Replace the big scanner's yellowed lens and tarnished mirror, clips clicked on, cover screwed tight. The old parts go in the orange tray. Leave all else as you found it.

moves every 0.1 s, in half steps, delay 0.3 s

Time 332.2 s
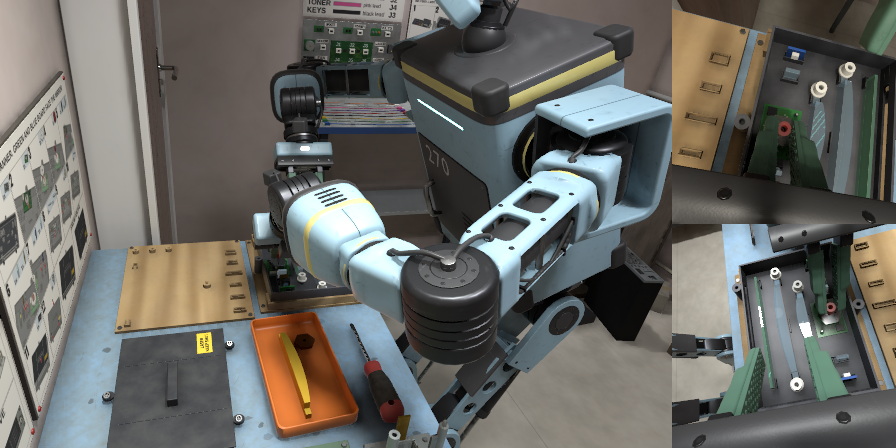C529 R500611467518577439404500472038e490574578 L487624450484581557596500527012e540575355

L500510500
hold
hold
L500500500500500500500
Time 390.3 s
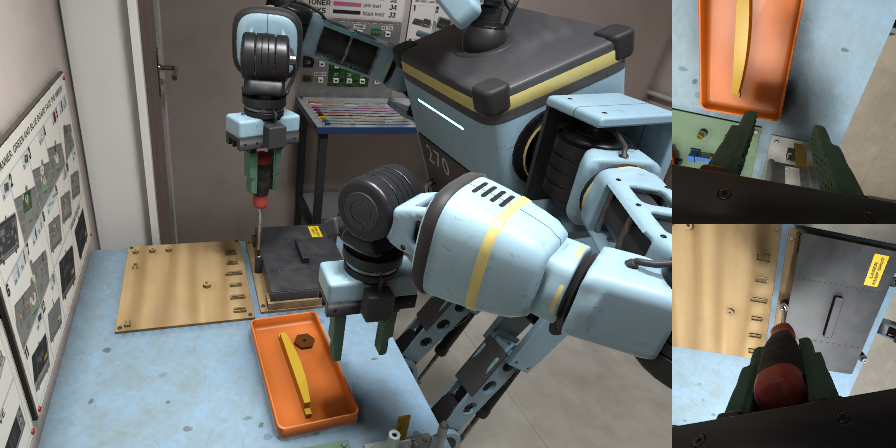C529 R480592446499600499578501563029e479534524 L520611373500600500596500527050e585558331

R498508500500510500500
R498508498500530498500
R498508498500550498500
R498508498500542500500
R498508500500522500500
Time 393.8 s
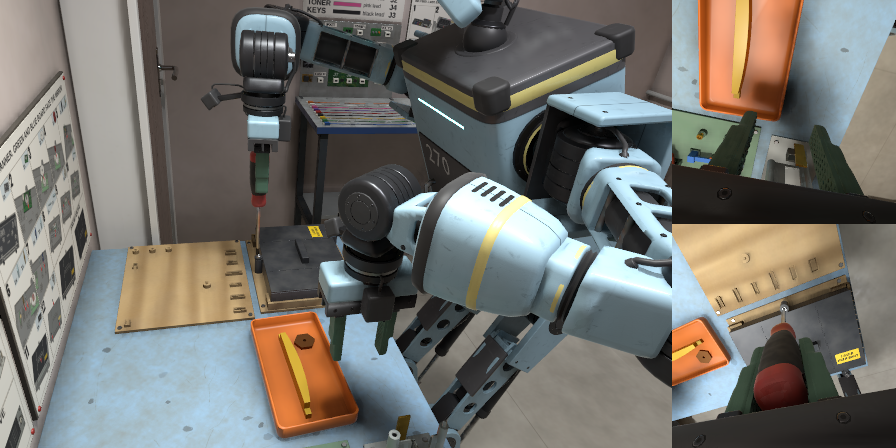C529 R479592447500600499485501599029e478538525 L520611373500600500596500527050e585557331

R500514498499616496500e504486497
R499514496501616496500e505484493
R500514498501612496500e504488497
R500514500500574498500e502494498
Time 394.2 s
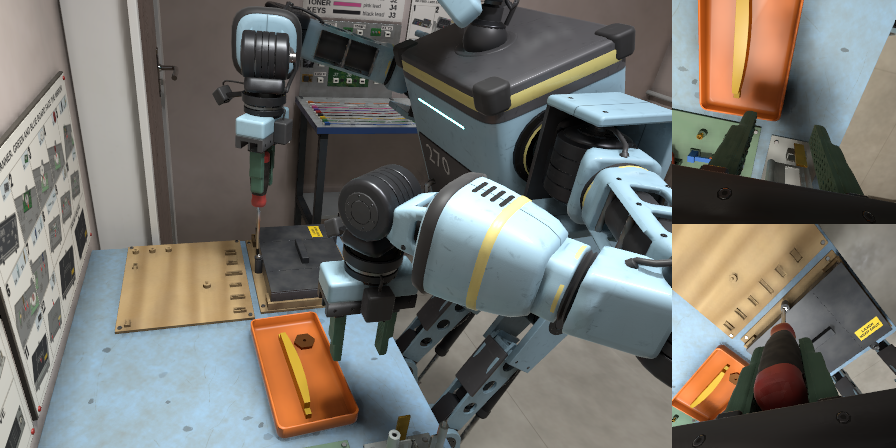C529 R479592446499600498535502594029e478537525 L520611373500600500596500527050e585557331

R498508500500530500500
hold
hold
R498496500
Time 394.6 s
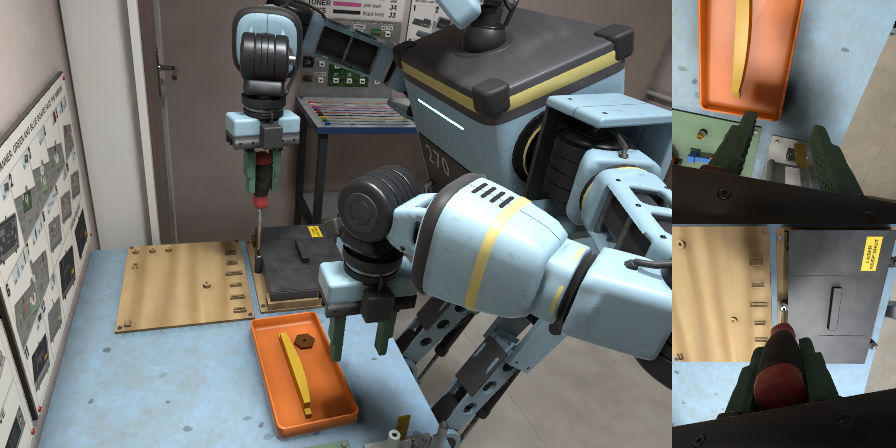C529 R479593446499600499588501547029e479533524 L520611373500600500596500527050e585558331

R498486500500494500500
R500484502500452500500
R503490504500406502500
R503502504500386502500
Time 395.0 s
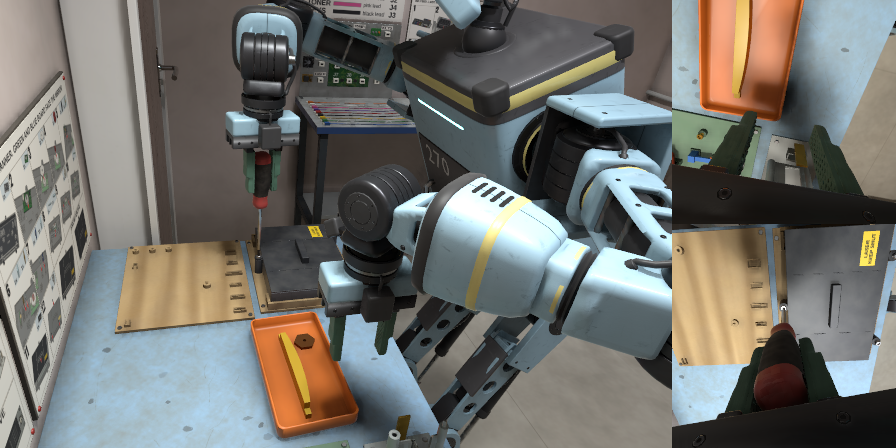C529 R479593446499600499589501545029e479533524 L520611373500600500596500527050e585558331

R500502502500380502500
R499502504502378502500
R498500502500380502500
R498500502500380502500e498508500
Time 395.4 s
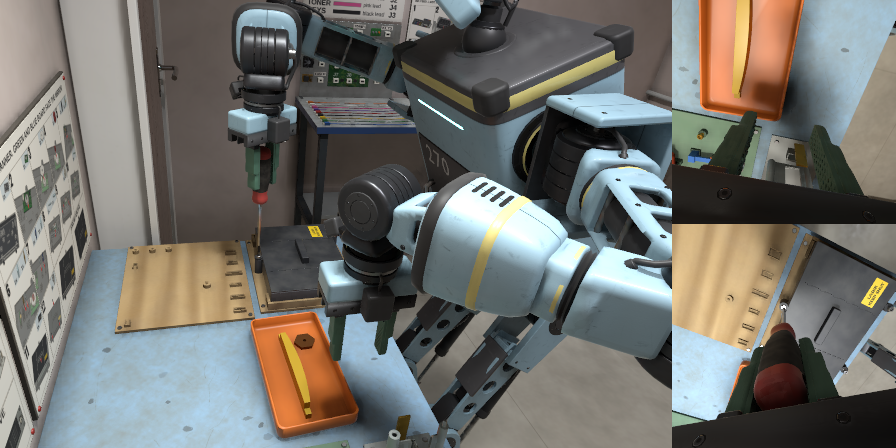C529 R480590446500600499551501586029e478535525 L520611373500600500596500527050e585558331

R498500502500380502500
R498500502502380502500
R498500502502384502500
R496500501500386500500
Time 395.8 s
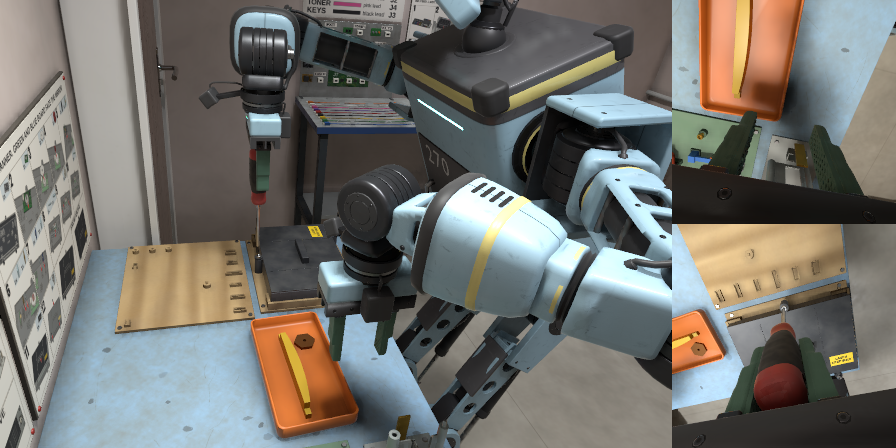C529 R479591447500600500465500594029e478538525 L520611373500600500596500527050e585558331

R496500501500386500500
R496500501500386502500
R498500498500386502500e500504498
R498500498500384502500
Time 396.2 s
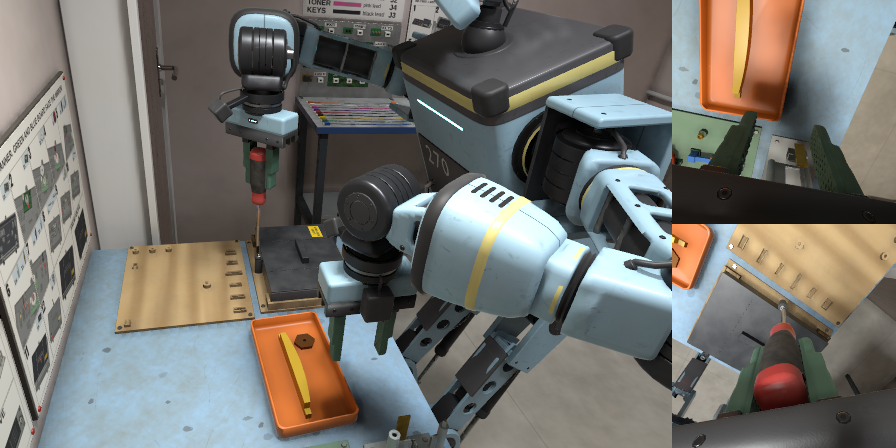C529 R479591447500600501406500534029e477541524 L520611373500600500596500527050e585558331

R497500496500380502500
R497500496502380500500
R499500496502380502500
R500500498500378502500
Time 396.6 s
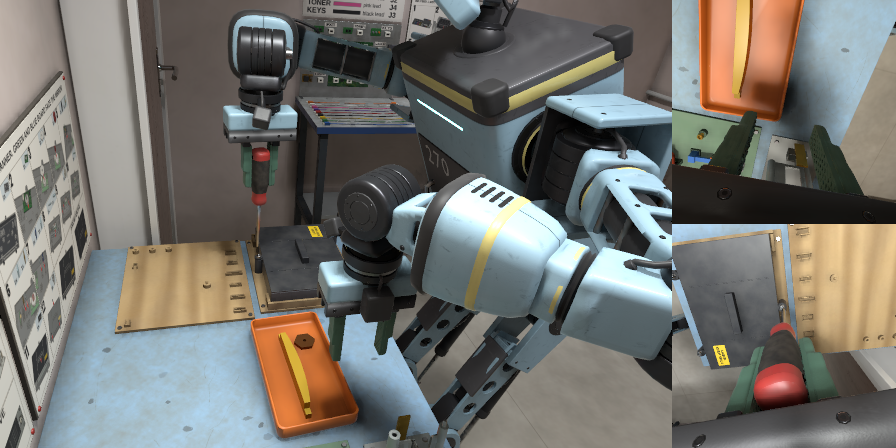C529 R478591447499600501413500451029e477543524 L520611373500600500596500527050e585558331

R502500498500380502500e500502500
R502510498502380502500
R501520496502382502500
R502520498500414500500
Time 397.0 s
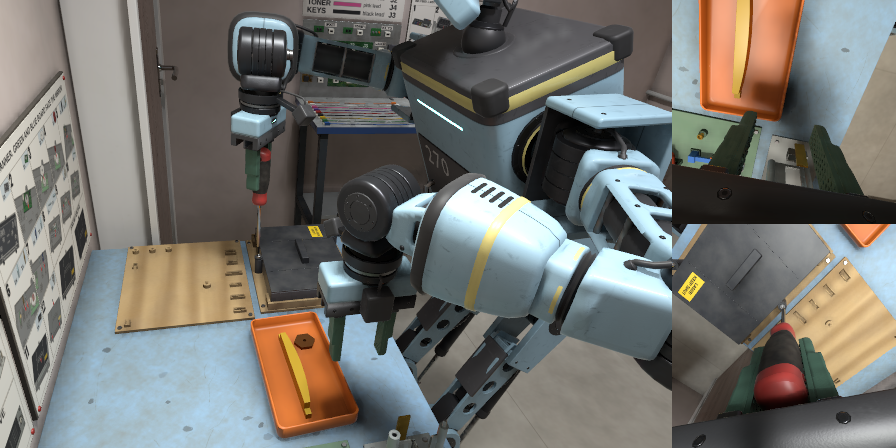C529 R478590446498600501483500401029e476546523 L520611373500600500596500527050e585558331

R500510500500464500500
R500510500500492500500
hold
hold
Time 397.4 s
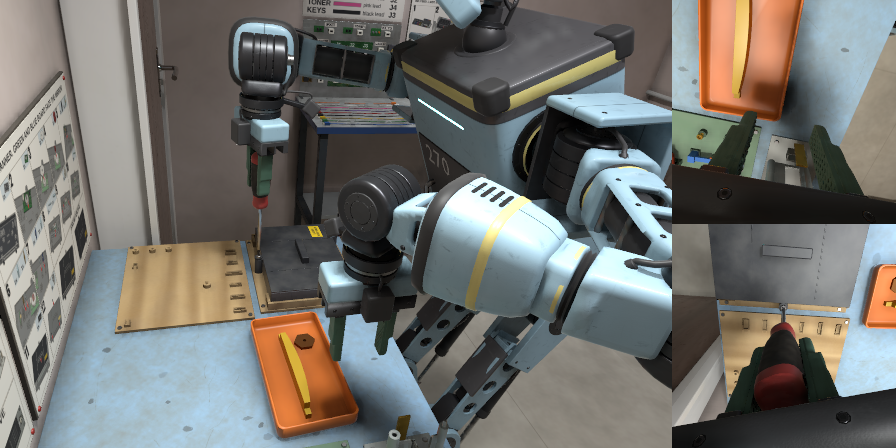C529 R478592446498600500559501419029e476548523 L520611373500600500596500527050e585558331

R498508500500536498500
R496508503500584498500
R498508502500614498500
R498508502500624498500
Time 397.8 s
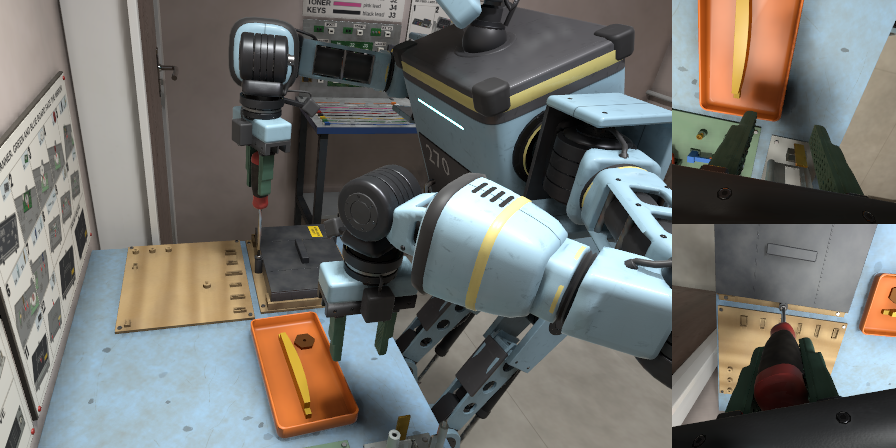C529 R478592446498600500560501420029e476548523 L520611373500600500596500527050e585558331

R500500498500458500500
hold
R500500498
hold
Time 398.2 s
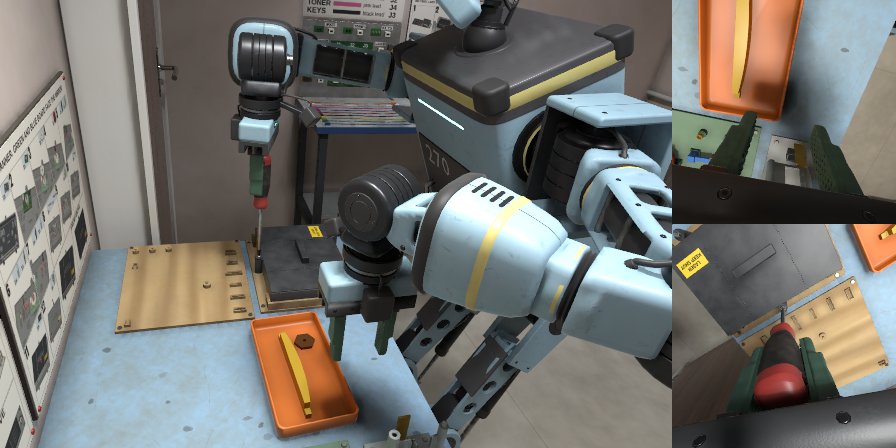C529 R478592446498600501495501400030e476547523 L520611373500600500596500527050e585558331

hold
R500504502
R500506502500506500500
R500508502502546500500
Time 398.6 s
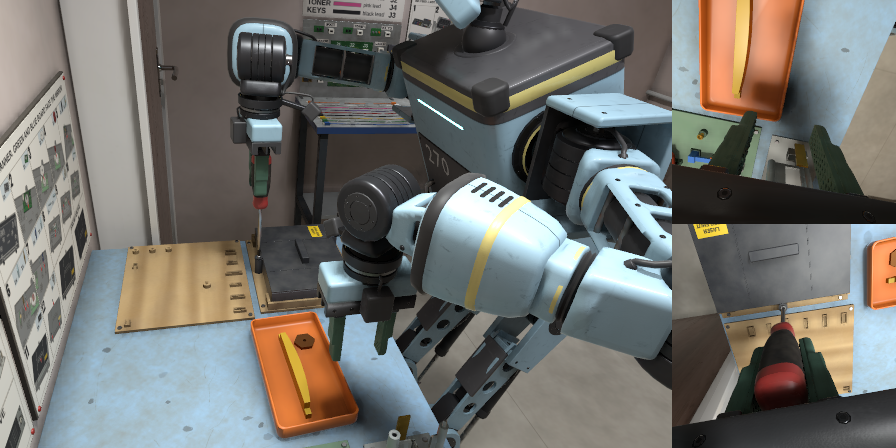C529 R478592446499600500536500407029e476548523 L520611373500600500596500527050e585558331

R498508502502584498500
R498508502502566498500
R498508502500528500500
hold
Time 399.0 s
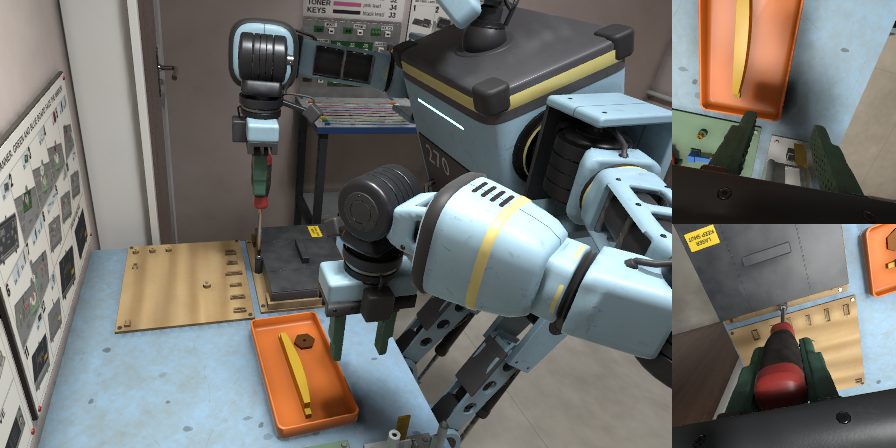C529 R478592446498600500514500401030e476548523 L520611373500600500596500527050e585558331

hold
R498488500502486500500
R502472500502462500500
R523466495500446500500
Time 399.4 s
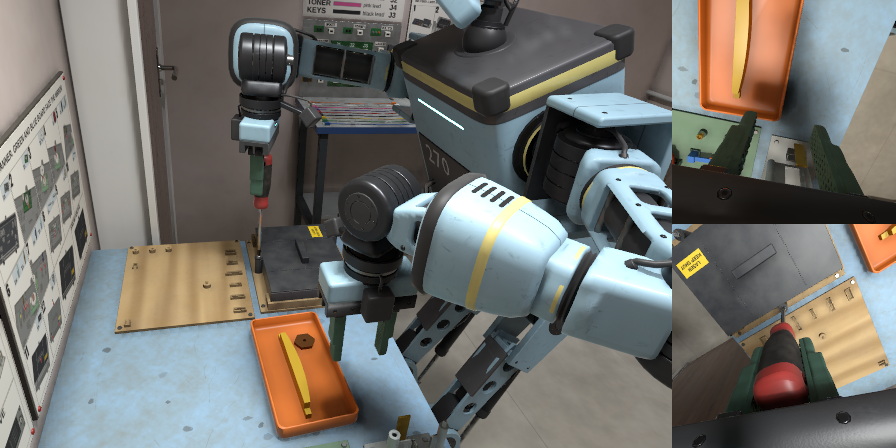C529 R478593446498600500498500400030e476548523 L520611373500600500596500527050e585558331

R549478492500440500500
R565484490500434502500e505486483
R571484489500426502500e505488483
R576486490500420500500e505494476
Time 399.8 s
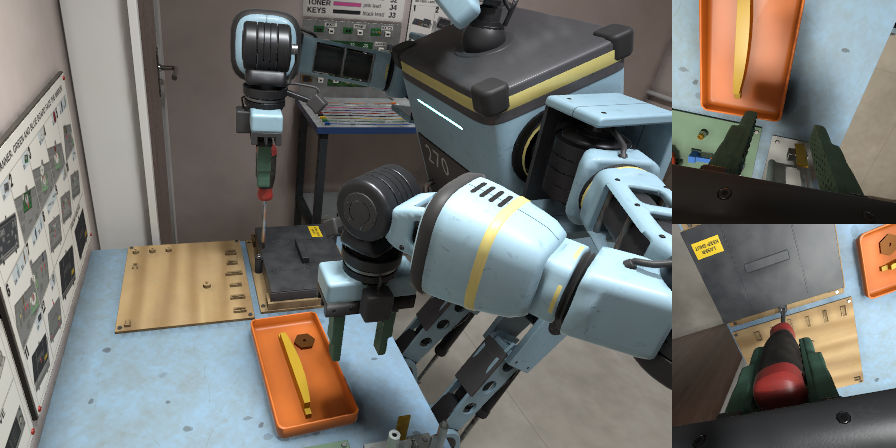C529 R481588446499600500527501404030e476546522 L520611373500600500596500527050e585558331

R578492490502416500500e508478478
R578498490502412500500e509474476
R578502490502410500500e508494470
R578508492500406500500e507510466
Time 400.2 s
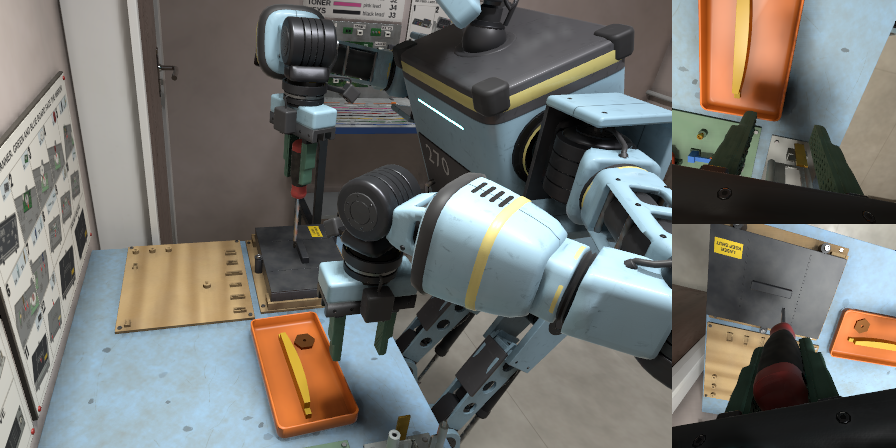C529 R497585444498600499574501433030e477544518 L520611373500600500596500527050e585557331

R572512491500408500500e507512466
R560512493500424500500
R544506495500444500500 L500500500
R522502497500470500500
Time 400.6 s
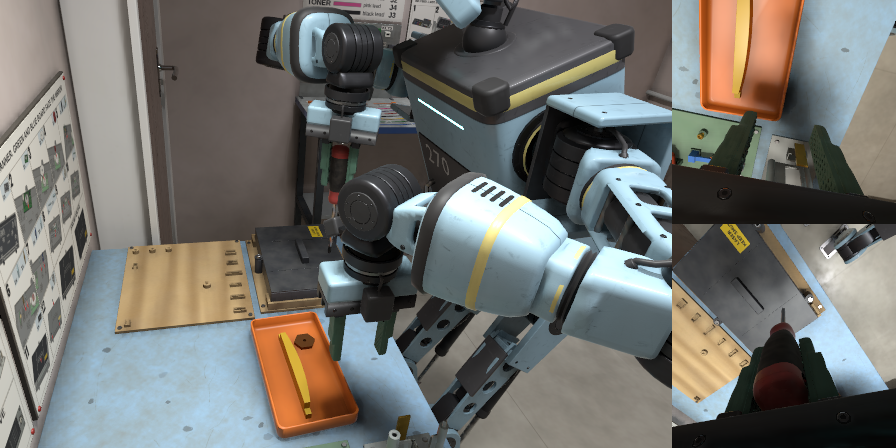C529 R513586442498600499600501495030e479542512 L520611373500600500596500527050e585557331

R506502499500490498500
hold
hold
R510508498
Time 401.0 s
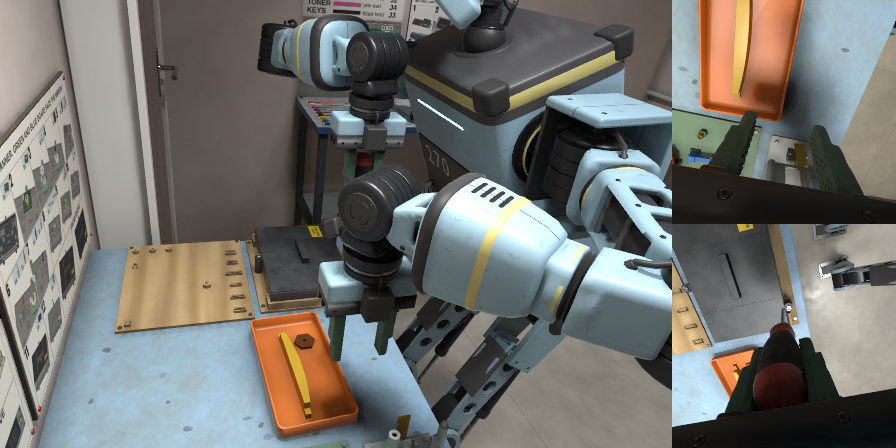C529 R521587441499600499596501529030e481544507 L520611373500600500596500527050e585558331

R517518494502502502500
R513518495
R504512497500500500500
R498512500
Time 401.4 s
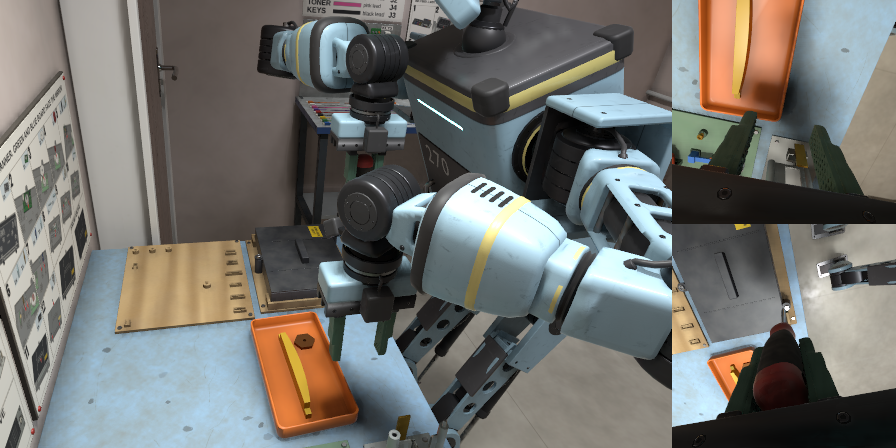C529 R522588440500600499596501529030e481545506 L520611373500600500596500527050e585558331

R498512502
R500508502
hold
hold
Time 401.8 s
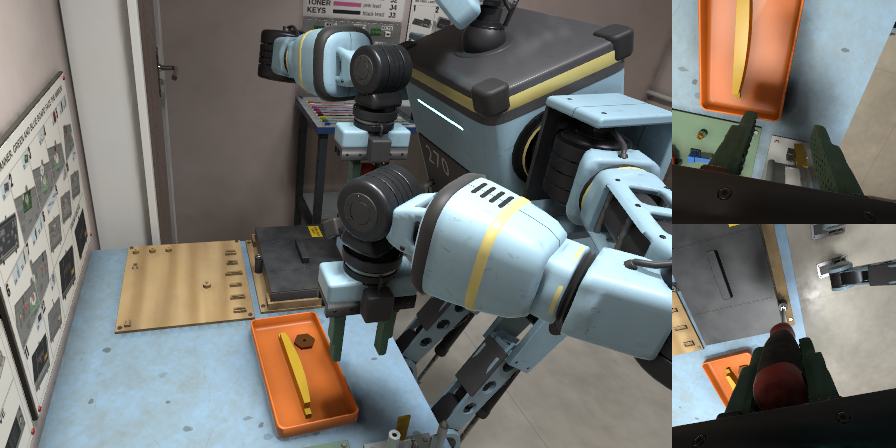C529 R523591440500600499596501529030e481546505 L520611373500600500596500527050e585558331

R498506500502548500500
R496506499502598500500
R496506501502618500500
R496506501500618500500e502482502
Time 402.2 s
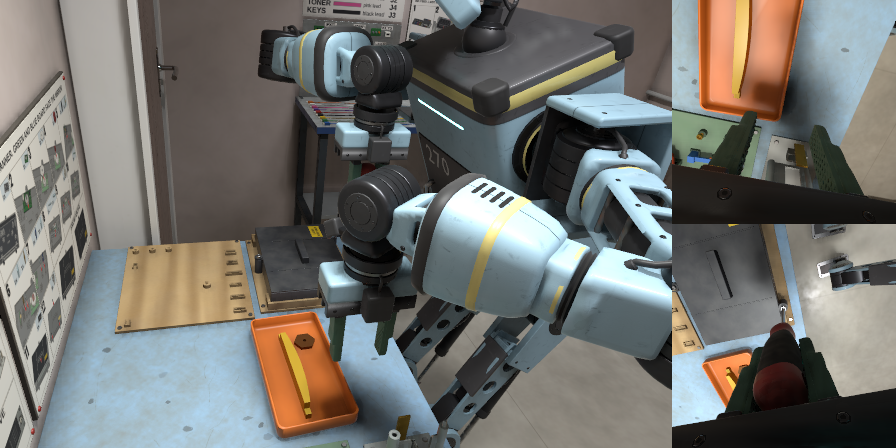C529 R523591440499600498597501525029e481546505 L520611373500600500596500527050e585558331

R496506503500618500500
R496506503500622498500
R496506503500620498500e503478505
R498506502500618500500
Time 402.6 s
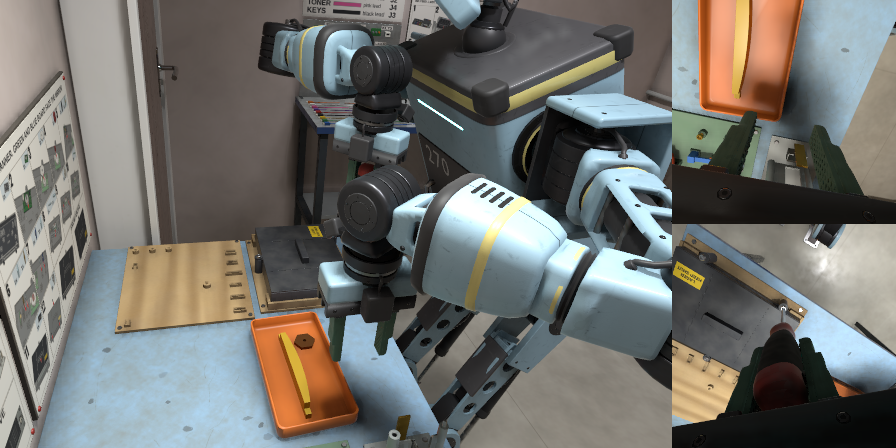C529 R523591440498600500583501444029e481543505 L520611373500600500596500527050e585558331

R498506502500620500500
R499506504500622500500
R499506504500620498500
R501506504500620498500e504476507
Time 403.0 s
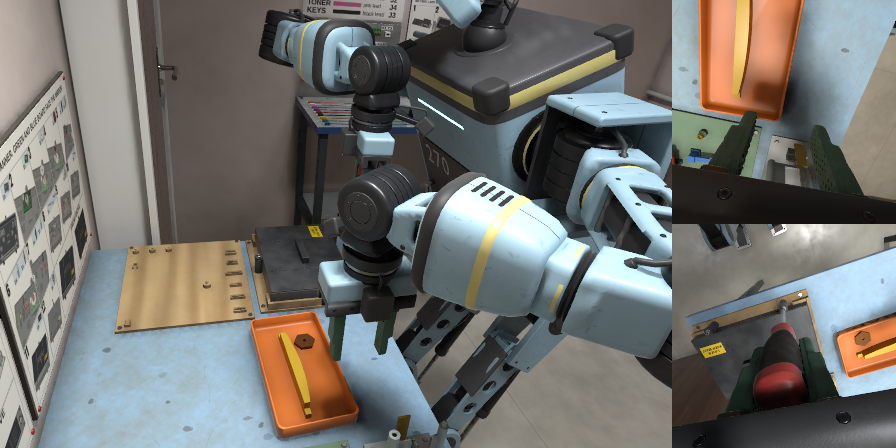C529 R522591440498600501510501400029e482538506 L520611373500600500596500527050e585557331

R503506504500620500500
R502506502500620500500
R502506502500620500500
R502506502500620498500e509468506
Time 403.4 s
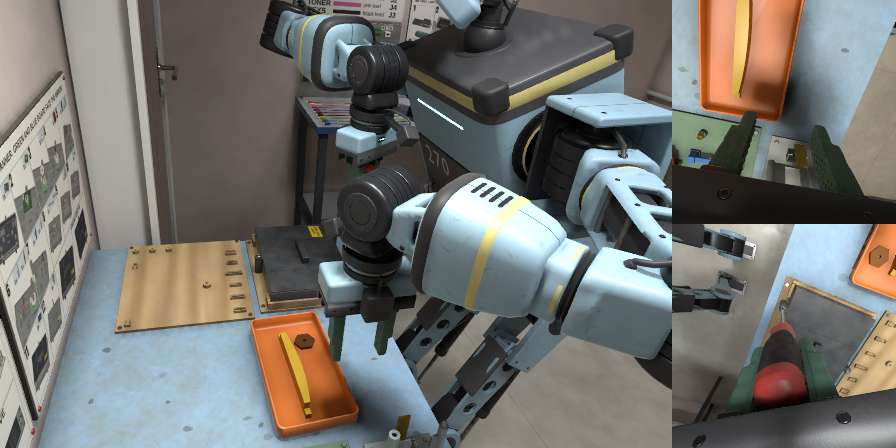C529 R522591441500600501429501429029e483534507 L520611373500600500596500527050e585558331

R504504501500620498500
R504504499500618500500
R505504497500620500500
R504504497500620498500
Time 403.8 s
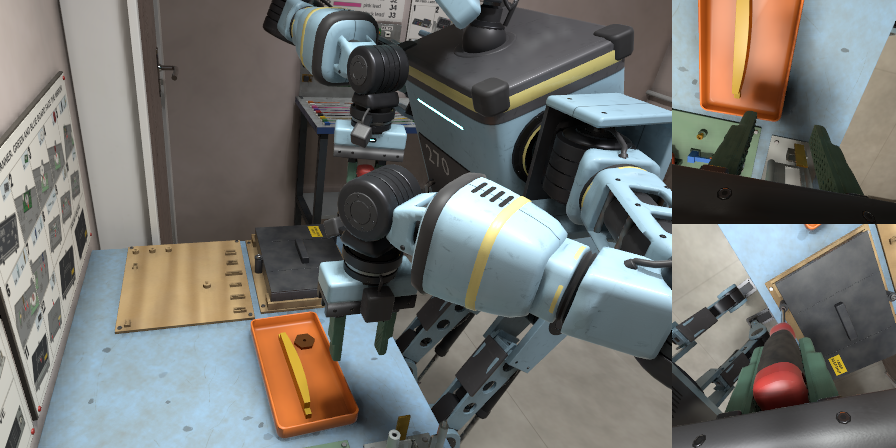C529 R523592442501600501400501510029e484528508 L520611373500600500596500527050e585558331

R504504497500620498500
R504504497500618498500
R503504495500620498500e526458497
R503502495500612498500
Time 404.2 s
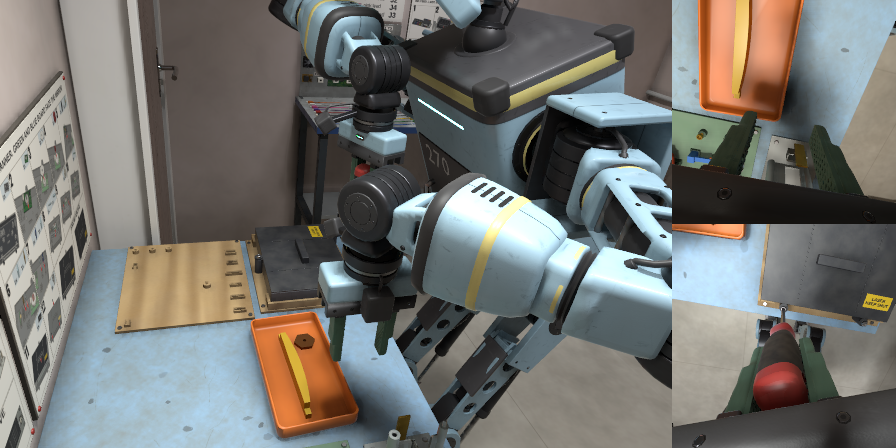C529 R523592442501600500444500583029e487521509 L520611373500600500596500527050e585558331

R502494498500572500500
R500486500500518500500
R500486500500454500500
R498496502500406500500
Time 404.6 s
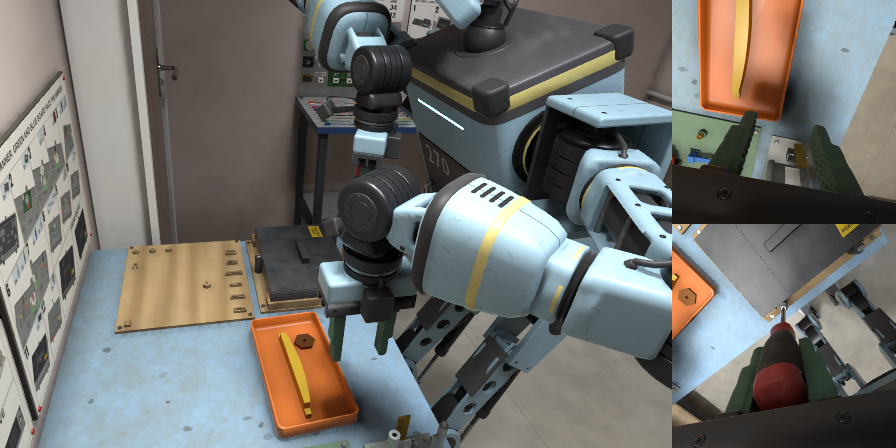C529 R524592441500600499522500597029e492513508 L520611373500600500596500527050e585558331

R496500503500386500500
R496500503500380500500
R496500503500378502500e482534500
R496500503500380502500
